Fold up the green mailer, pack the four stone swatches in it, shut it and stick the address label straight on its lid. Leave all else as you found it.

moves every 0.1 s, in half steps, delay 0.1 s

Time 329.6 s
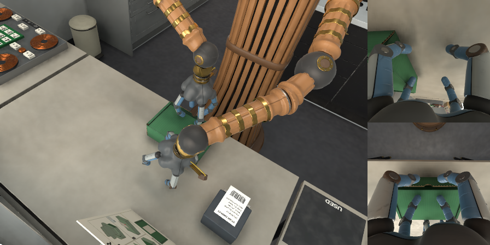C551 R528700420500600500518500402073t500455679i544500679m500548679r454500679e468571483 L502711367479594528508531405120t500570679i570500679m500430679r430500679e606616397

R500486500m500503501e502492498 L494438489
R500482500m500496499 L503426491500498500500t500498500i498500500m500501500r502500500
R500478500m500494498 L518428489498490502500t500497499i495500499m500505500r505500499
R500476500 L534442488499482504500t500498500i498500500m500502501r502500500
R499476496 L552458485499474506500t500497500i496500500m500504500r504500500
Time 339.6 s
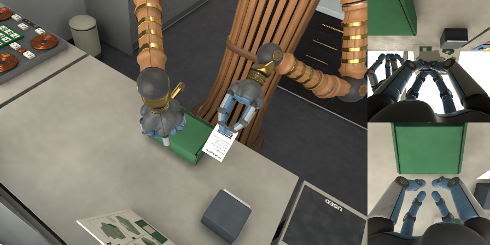C551 R499683380514597520519517403030t500475679i524500679m500525679r476500679e488581467 L547671382454560435582556494002t500510677i508499677m498489676r488500674e676664434

L457512578493500505500t500490494i482501488m502513492r510500494
L454514575491500506500
L453514569491500506500
L454516563493500505500
L452518553
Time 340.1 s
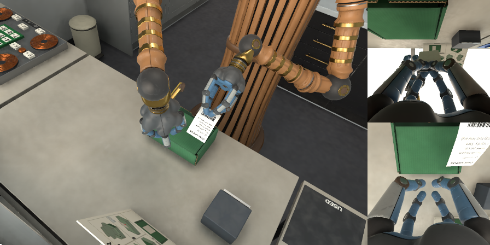C551 R499683380514597520519517403030t500475679i524500679m500525679r476500679e488582466 L535674401451553430579560490002t500510677i508499677m498489676r488500674e666671442

L451518543496500503500
L452518530
L459518521t500488492i479501486m502516490r513500492
L470516515t500486491i477501484m502519488r516500490
L480510512t500484490i474501481m502521486r518500488
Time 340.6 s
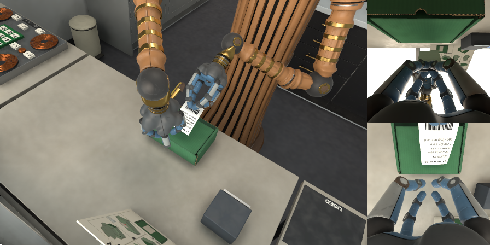C551 R499683380514597520519517403030t500475679i524500679m500525679r476500679e488582466 L522679409451551429579561489002t500510677i508499677m498489676r488500674e655675450

L489504508t500487491i477501484m502518488r515500490
L497500505t500490494i482501488m502513492r510500494
hold
hold
L502500502
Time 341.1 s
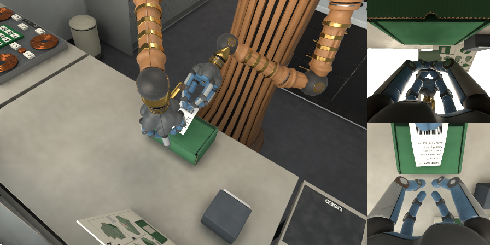C551 R499683380514597520519517403030t500475679i524500679m500525679r476500679e488581467 L519680411451551429578561489002t500510677i508499677m498489676r488500674e653675451

hold
L500504500498502498500
L497514494495504495500
L496520490495504493500
L497520492495504493500
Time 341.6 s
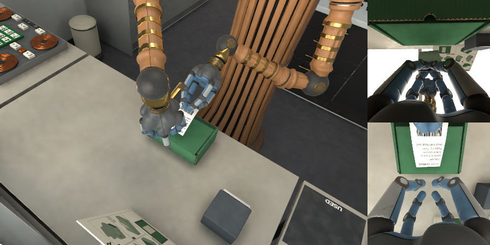C551 R499683381514597520519517403030t500475679i524500679m500525679r476500679e488582467 L519683409451550429580559486002t500510677i508499677m498489676r488500674e654675449

L497516496495504493500
L499512496495504495500
L499506496497502496500
L502502500
hold
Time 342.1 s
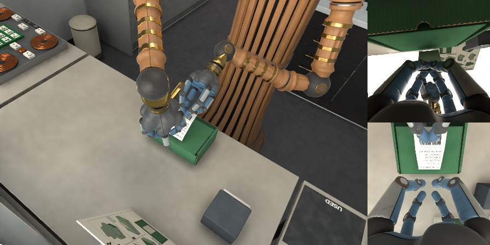C551 R499683380514597520519517403030t500475679i524500679m500525679r476500679e488581467 L518686408451550428582554482002t500510677i508499677m498489676r488500674e654674447

hold
hold
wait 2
L502498500
hold
hold
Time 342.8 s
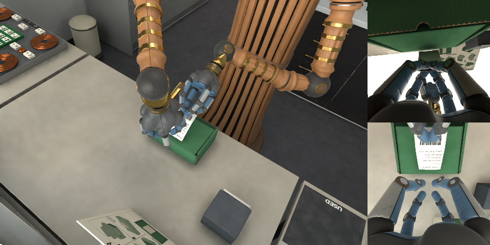C551 R499683380514597520519517403030t500475679i524500679m500525679r476500679e488581467 L518687407451550428582554482002t500510677i508499677m498489676r488500674e654674447

hold
L501508504
R505500507 L501516506m503513493
R523508528 L503520508
R539520552e466494524 L504518510500498502500
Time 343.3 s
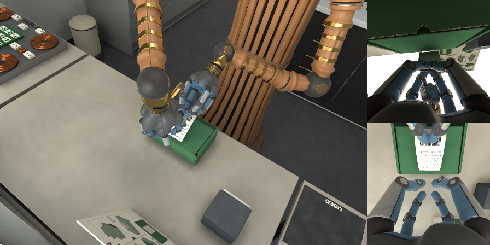C551 R500683381514597520519517403030t500475679i524500679m500525679r476500679e486581468 L518689408451550428582554482002t500510677i508499677m498489676r488500674e654674447

R545526561e466498524 L504518513i481501487m503513492
R544530557e473504523 L506518513502500502500
R534532545 L508518511503500504500
R521534529 L505516507503500504500
R509532517 L503514506503500504500
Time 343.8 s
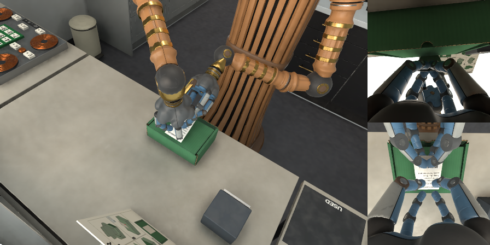C551 R511692395514597520519517403030t500475679i525500679m500525679r476500679e478581474 L520694411450550429581557483002t500511677i508499677m498489676r488500674e657674447

R504528510 L503510504
R501522504 L503504504502500502500
R500518502
R501512504
R503510504
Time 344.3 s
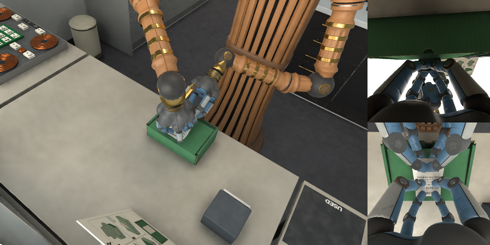C551 R511698396514597520519517403029t500475679i525500679m501524678r477499678e478585475 L520696411450550430580558485002t500510677i508499677m498489676r488500674e658674447

Rm499501501r498501501 Lt500488493i478501485m503515491r513500492
R503508506r497501502 Lt500486491i475501482m502518488r515500490
Rm498503502r496502502 Lt500484489i473501480m502520486r518500488
hold
Rm498504503r495503503
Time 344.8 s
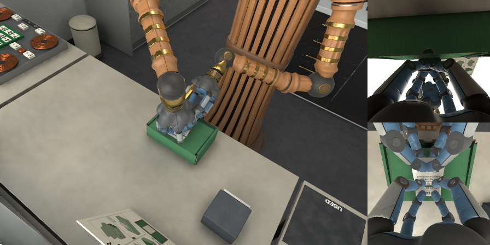C551 R511699396514597519519517403028t500475679i525500679m501523677r478499677e478585475 L520696411450550430580558485001t500510677i508499677m498489676r488500674e658674447

Lt500485490
Rm498505503r494503503 Lt500488493i479501486m502515491r513501492
Rm498505503r494503503 L500494502t500496498i493500496m501505497r505500497
Rm498506503 L500490502t500501500i501500500m500499500r499500500
Rr493504503 Lt500501500i501500500m500499500r499500500
Rm497507503 L503494504t500502500i502500500m500498500r498500500
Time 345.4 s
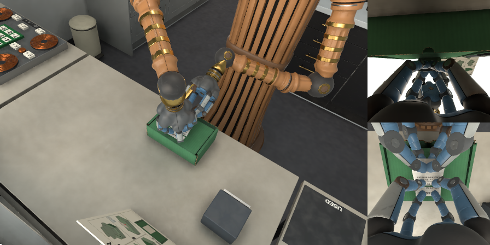C551 R511698396514597519519517403028t500475679i525500679m501523678r477499678e478585475 L520695411450550430580558485004t500511677i509500677m498488676r487500675e657674447

Rm497507504r493504504 Lt500502500i502499500m500498500r498500500
Rr492504504 Lt500507500i508499500m500494500r494500501
Rm497508504r492504504 L508498511t500513501i519499500m501487501r485500502
R501510504 L511498518t500514501i527498500m501481502r479500503
Rm498509504r491504504 L512496522t500520502i533496501r482500503
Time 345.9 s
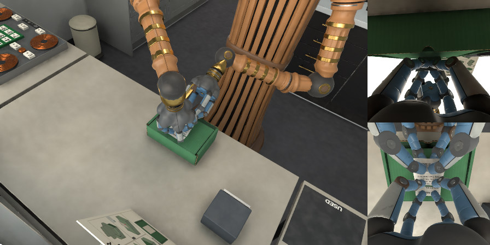C551 R511698396514597520519517403027t500475679i525500679m500522678r478499678e478585475 L521695411450550430580558485019t500517676i513504674m499479677r477500676e658674447

Rm498510504r490504505 L512496522t500519502i527496503m501490502r490500502
Rr489504505 L514498520t500512500i510500503r497500501
Rm496511504r488503505 L516500522500500498500t500506500i506503505r501500501
Rm494511504r488502505 L520498523t500502499m500499500
Rr488502505 L527494516t500500499
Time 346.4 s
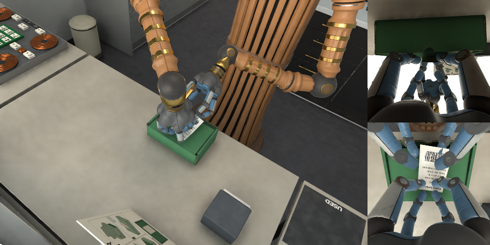C551 R511698396514597520519517403029t500475679i525500679m501524679r478501678e479585475 L524694416449550430579559485055t500541679i536495678m500466679r464500679e661673446

Rm495510504r487501505 L542486507501500496500t500498499i503506502
L556476496503498495500t500497500i497502500
L567474476511498494500t500496500i495500499e550476473
Rm495510504r487500505 L573474455517496491500t500496500e558472472
Rr486500505 L582474443518496489500t500496500e562468469
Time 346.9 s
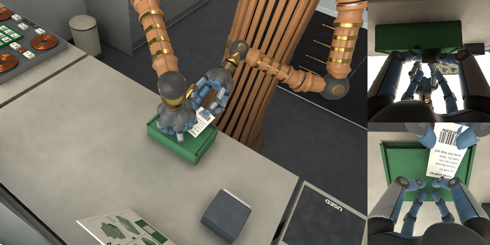C551 R511698396514597520519517403029t500475679i525500679m500524679r477501678e479585474 L538690414452556433581557488052t500538678i537501679m500466679r465500679e673667438

Rm495511504 L585474441520496488500e564468471
L584472443520496488500t500498501e559468478
Rr486500505 L577472450518496489500e552470483
L564476459514496489500e540476487
Rm496512504 L549480469513498492500
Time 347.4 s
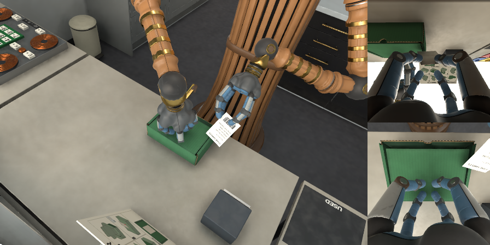C551 R512698396514597520519517403029t500475679i525500679m499524678r476501678e479585474 L560683400460571442587550500049t500534679i535500679m500466679r465500679e690659432

Rm497512504 L526488483
Rr486500505
hold
hold
L500498502t500501500
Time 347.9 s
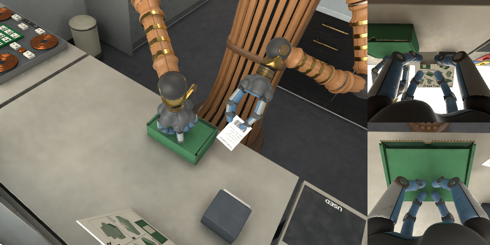C551 R512698396514597520519517403029t500475679i525500679m499524678r476501678e479585474 L565682397462574445588547503049t500534679i535500679m500466679r465500679e692657432

Rm498512505r486499506
Lt500501499
Rr485499506
hold
hold
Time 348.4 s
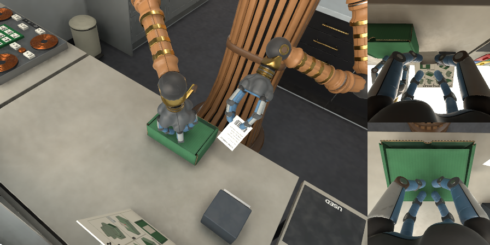C551 R512698396514597519519517403030t500475679i525500679m499525678r476500678e479585474 L565681397462574445588547503050t500535678i535500679m500466679r465500679e692657432

Rm499512505
hold
hold
Lt500500501
hold
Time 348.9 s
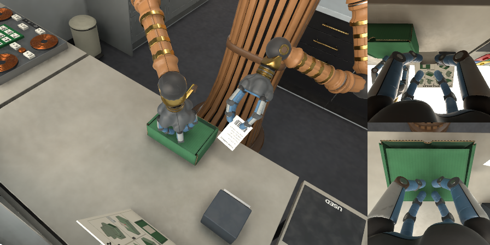C551 R512698396514597519519517403030t500475679i525500679m499525678r476500678e479585474 L565681397462574445588547503050t500535678i535500679m500466679r465500679e692657432

Rm499513506r484499506
hold
hold
Lt500499500
R494502503m500513505 L485494509494496501500
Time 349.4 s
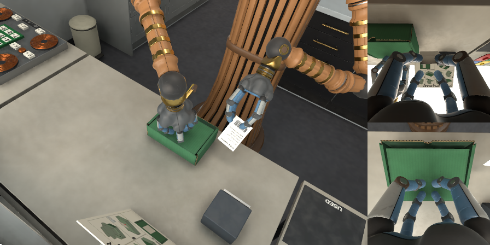C551 R511698396514597519519517403030t500475679i525500679m500524679r475500679e479585474 L565681397462574445588547503050t500535679i535500679m500466679r465500679e692657432

R492486499e507494491 L459486519487492504500
R486470490502500500500e510488488 L438482527483490505500
R482460479504500497500m500502500r495500502e519490482 L432482530483490505500t500500499
R477454472504500497500m500492497r510501497 L432488528485492505500
R474458468504500497500m500489496r513501495 L429494524487494506500
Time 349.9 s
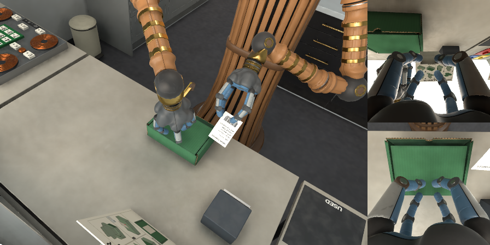C551 R508692392515597521519518404041t500475679i525500679m500535683r461499684e481582472 L552678401464566434586551503049t500534679i535500679m500466679r465500679e672666435

R476468466m500491496r512501495 L425500523489494506500t500501500
R476482468 L423502521489496504500
R479490471r503500499 L426504521490496504500
R482494477 L435506521490496504500
R491496485 L443508520492498503500
